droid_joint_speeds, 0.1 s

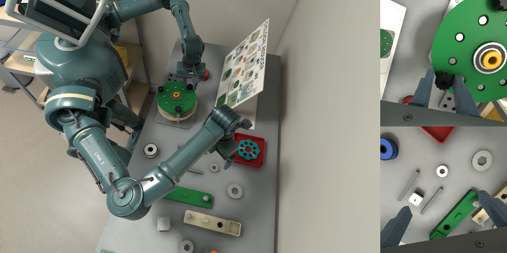R joints 102 60 -89 98 -83 101 6, 462 -319 181, 0 0 -100, 54 -84 0, 106. L joints 100 19 -94 101 99 -87 165, 408 17 127, 0 0 -100, -99 12 0, 30. Torso joints 372. Base. Camera 330 -622 883, 7 50 -86, 100 -8 3

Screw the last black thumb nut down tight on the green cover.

[0.00, 0.00, 0.00, 0.00, 0.00, 0.00, 0.00, 0.04, 0.00, 0.00, 0.00, 0.00, 0.00, 0.00, 0.00, 0.73, 0.000, 0.000, 0.000, 0.00]
